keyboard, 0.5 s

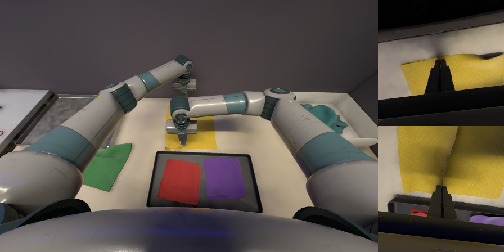R -29 624 325, 1 100 0, 100 -1 -4, 2. L -26 626 608, 0 100 1, 100 0 -4, 2. Base. Camera 663, 0 83 56, 100 0 0

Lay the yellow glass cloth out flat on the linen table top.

R> a50 r50 w3 l4 z3 L> a48 r49 w2 l4 x2
